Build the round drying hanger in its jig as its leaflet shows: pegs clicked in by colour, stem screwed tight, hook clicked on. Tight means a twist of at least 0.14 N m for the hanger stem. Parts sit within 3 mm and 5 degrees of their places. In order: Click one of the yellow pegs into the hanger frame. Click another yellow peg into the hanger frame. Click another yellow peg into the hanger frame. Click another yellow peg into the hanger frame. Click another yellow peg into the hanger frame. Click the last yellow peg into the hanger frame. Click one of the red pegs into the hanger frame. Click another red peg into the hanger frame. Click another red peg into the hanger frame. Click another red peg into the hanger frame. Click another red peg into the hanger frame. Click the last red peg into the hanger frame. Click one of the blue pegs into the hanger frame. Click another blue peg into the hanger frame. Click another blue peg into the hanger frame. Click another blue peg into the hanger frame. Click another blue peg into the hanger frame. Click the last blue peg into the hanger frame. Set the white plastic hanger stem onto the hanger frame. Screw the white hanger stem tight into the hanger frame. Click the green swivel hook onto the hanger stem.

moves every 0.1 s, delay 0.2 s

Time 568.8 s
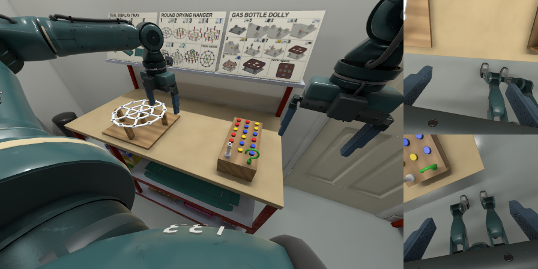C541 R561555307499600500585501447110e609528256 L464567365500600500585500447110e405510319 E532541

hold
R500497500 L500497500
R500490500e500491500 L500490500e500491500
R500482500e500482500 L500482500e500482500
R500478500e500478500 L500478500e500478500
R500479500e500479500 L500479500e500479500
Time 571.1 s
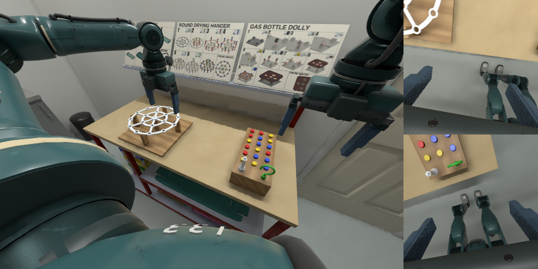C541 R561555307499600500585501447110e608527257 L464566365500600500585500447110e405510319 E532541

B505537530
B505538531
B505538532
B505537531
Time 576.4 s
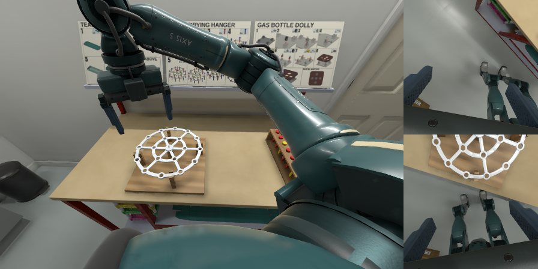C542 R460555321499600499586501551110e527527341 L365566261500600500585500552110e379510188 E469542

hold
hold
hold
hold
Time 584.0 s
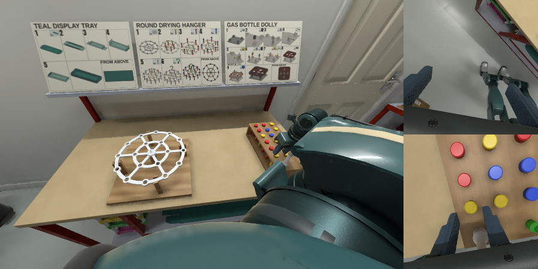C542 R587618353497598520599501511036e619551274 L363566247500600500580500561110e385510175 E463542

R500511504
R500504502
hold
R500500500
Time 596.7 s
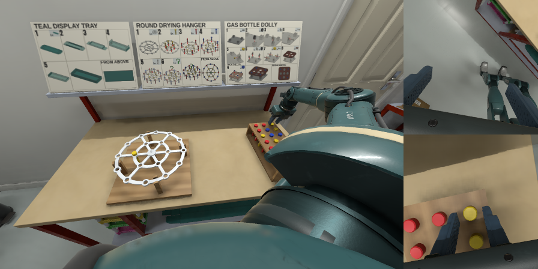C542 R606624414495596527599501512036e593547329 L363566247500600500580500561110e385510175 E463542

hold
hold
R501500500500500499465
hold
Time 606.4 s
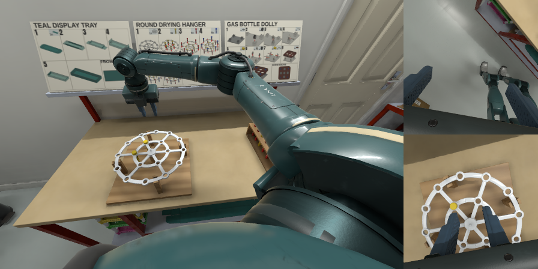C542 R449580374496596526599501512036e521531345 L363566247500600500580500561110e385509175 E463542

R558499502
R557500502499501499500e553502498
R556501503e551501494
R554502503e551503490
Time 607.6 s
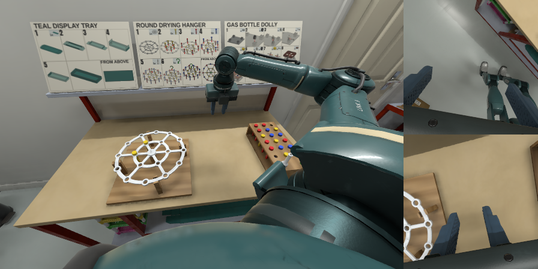C542 R520580376496597524599501512036e587537334 L363566247500600500580500561110e385510175 E463542

R558500504499500499500
R558501503
R558502502
R555501502e517509471
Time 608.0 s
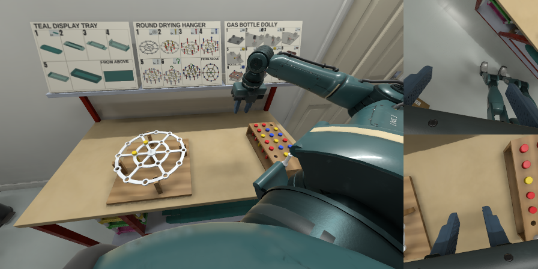C542 R545580378496597523599501512036e602540320 L363566247500600500580500561110e385510175 E463542

R554500502e514510475
R554503504499500500500
R554510506
R541525509
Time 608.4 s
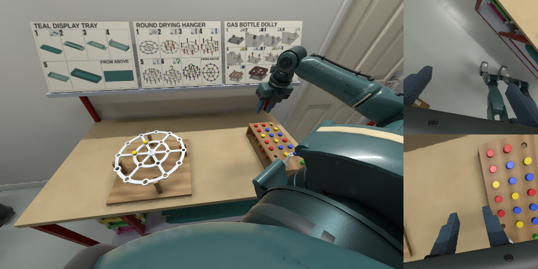C542 R572580379496597522599501512036e612545305 L363566247500600500580500561110e385510175 E463542

R526541511
R509550512
R500553511499501499500e496500508
R496550510e494502512
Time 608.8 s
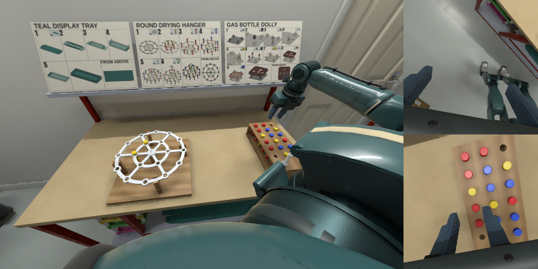C542 R584596383496598522599502512036e613545301 L363566247500600500580500561110e385510175 E463542

R497542509e494498513
R499531506e494498512
R501521504
R500510503
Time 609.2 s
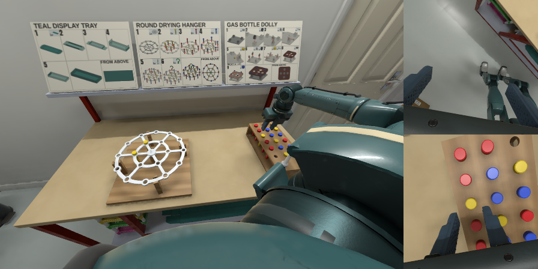C542 R584613387497598520599501511036e611544306 L363566247500600500580500561110e385510175 E463542

R500504500
hold
hold
R499511502
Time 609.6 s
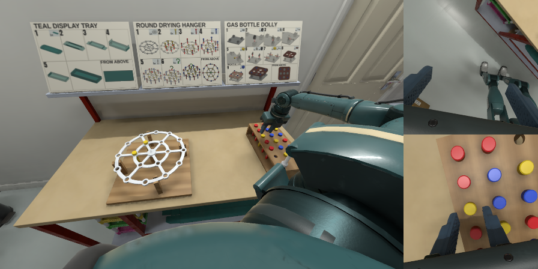C542 R584617387497598521599501511036e610544308 L363566247500600500580500561110e385510175 E463542

R498522504
R499521504
R500513502
R500505501
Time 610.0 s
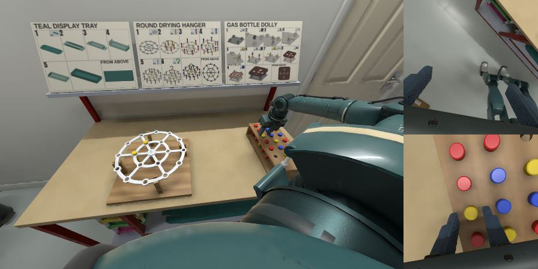C542 R584624389497598521599501511036e609544311 L363566247500600500580500561110e385510175 E463542

R500502500
hold
R500500500500500500465
hold
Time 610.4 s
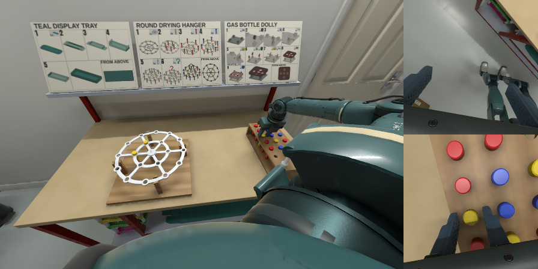C542 R583625389497598521599501511036e608544311 L363566247500600500580500561110e385510175 E463542

hold
hold
hold
hold
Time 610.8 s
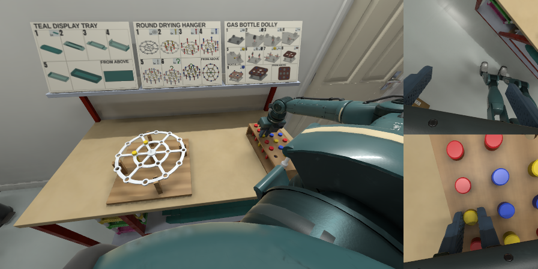C542 R584625389497598521599501511021e608544311 L363566247500600500580500561110e385510175 E463542

R500498500
R499491500
R499481500
R500469501
R500461501
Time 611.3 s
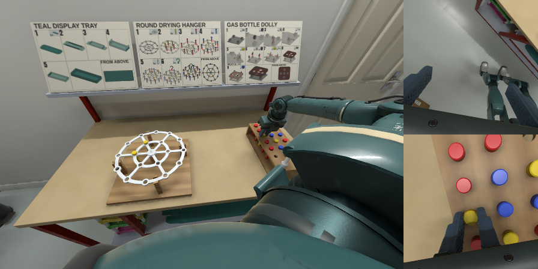C542 R583621389497598521599501511021e609544310 L363566247500600500580500561110e385510175 E463542

R500459500
R496462499e501503498
R482466498
R467471496
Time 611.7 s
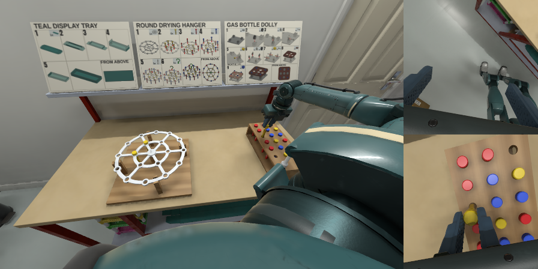C542 R583604389497598521599501511021e611544307 L363566247500600500580500561110e385510175 E463542

R455483494
R449495493
R448501494
R448501495
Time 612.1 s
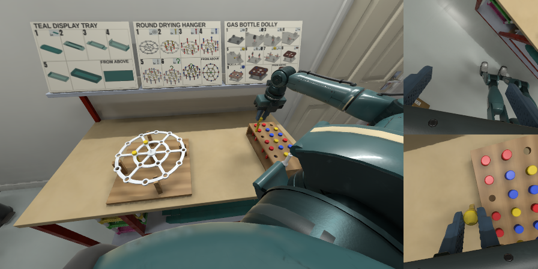C542 R565596387497598521599501511021e608543312 L363566247500600500580500561110e385510175 E463542

R448500495
R447500494
R446500495
R445499496e470493528
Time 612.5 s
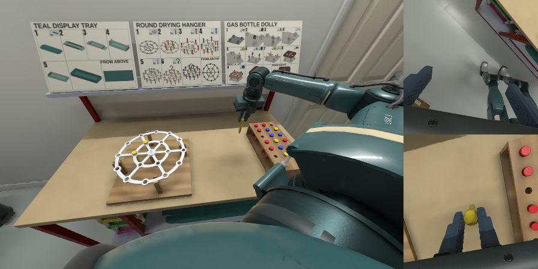C542 R543596384497598521599501511021e600541323 L363566247500600500580500561110e385510175 E463542

R445498496e467491527
R446497496e466492526
R448497496e463492524
R448498495
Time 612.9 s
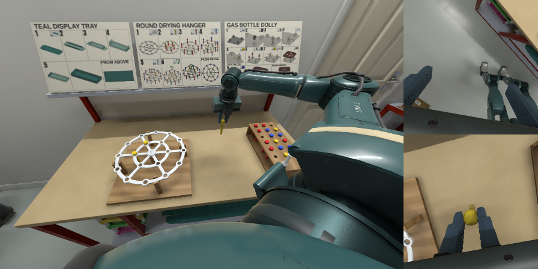C542 R519596383497598521599501511021e586538335 L363566247500600500580500561110e385510175 E463542

R447499494
R446500492
R446498493
R445497494
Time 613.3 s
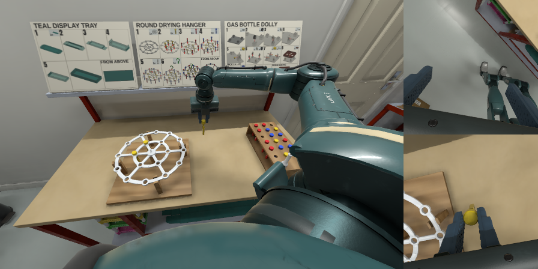C542 R499595381497598521599501511021e573536342 L363566247500600500580500561110e385510175 E463542

R445497496
R446499496e448497506
R447501495e449496502
R449502495
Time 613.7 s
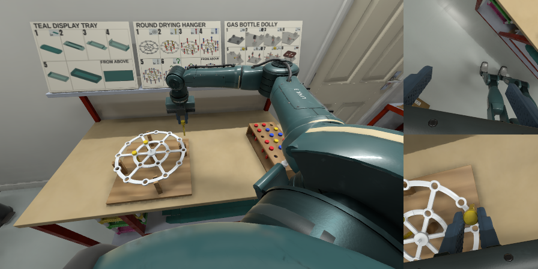C542 R473594378497598520599501511021e546535348 L363566247500600500580500561110e385510175 E463542

R454504494
R462507494
R475511496
R486513498
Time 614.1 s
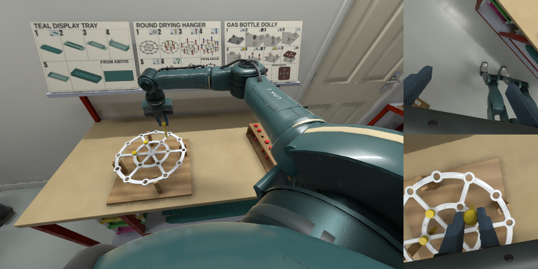C542 R455596376497598521599501511021e531535348 L363566247500600500580500561110e385510175 E463542

R495508500
R499503500
hold
hold
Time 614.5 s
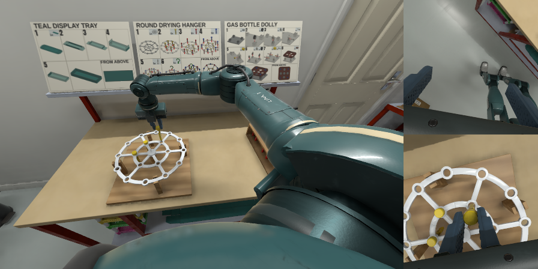C542 R449600375497598521599501511021e523538346 L363566247500600500580500561110e385510175 E463542

R500503500
R499505499
R499508499
R499511498
R499518498
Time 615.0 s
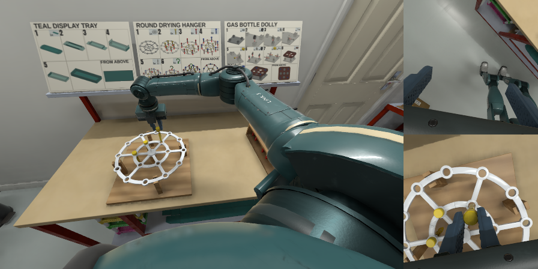C542 R449602375497598521599501511021e523539346 L363566247500600500580500561110e385510175 E463542

R500524498
R500528499e498510499
R499529500
R499526500
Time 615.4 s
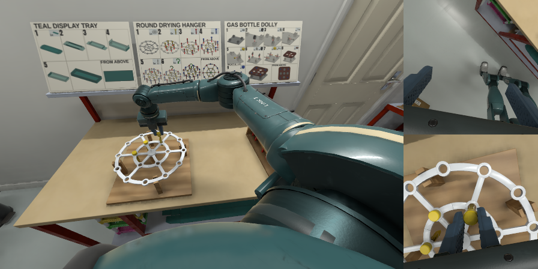C542 R449610374497598521599501511021e522542346 L363566247500600500580500561110e385510175 E463542

R500526500
R500524500
R500520500
R500516500
